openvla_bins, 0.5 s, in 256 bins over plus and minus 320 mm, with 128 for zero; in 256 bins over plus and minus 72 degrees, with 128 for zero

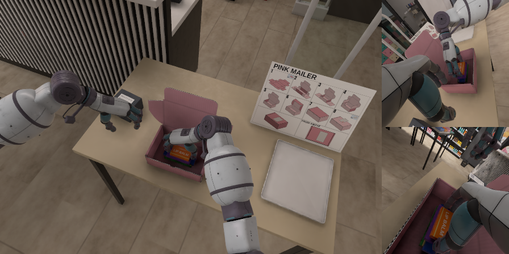R -43 103 1053, -5 55 83, -94 -32 15, 85, tips 21 3 153, 30 108 154, 5 109 154. L -250 -4 951, 6 55 83, -98 18 -5, 66, tips 21 -15 153, 30 -101 154, 6 -101 155. Base. Camera 993, 3 -56 -83

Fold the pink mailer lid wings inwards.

129 115 109 128 128 128 202 128 128 128 128 130 128 128 129 128 128 128 128 128 128 128 142 128 128 128 128 128 128 128 128 128 128 128 128
